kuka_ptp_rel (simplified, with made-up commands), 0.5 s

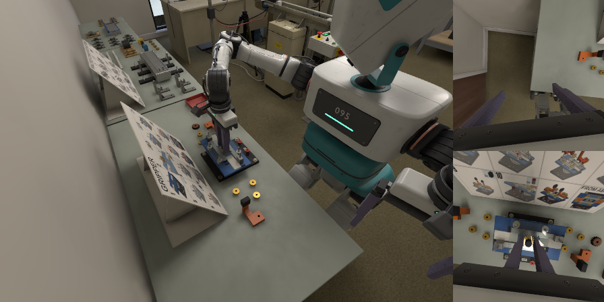R joints 116 50 -102 107 108 -93 57, 429 -226 91, 0 0 -100, -1 -100 0, 27. L joints 136 62 -100 112 -58 110 -113, 346 293 207, 0 0 -100, 23 -97 0, 128. Torso joints 264. Base. Camera 684 266 651, -32 -60 -73, -85 52 -5

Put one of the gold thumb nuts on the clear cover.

R: PTP_REL {A1 1.40, A2 -0.51, A3 1.28, A4 -1.34, A5 1.61, A6 -2.22, A7 -0.34}
R: GRIP(34.5)
L: PTP_REL {A1 0.01, A2 0.05, A3 0.00, A4 0.03, A5 0.00, A6 0.01, A7 -0.01}
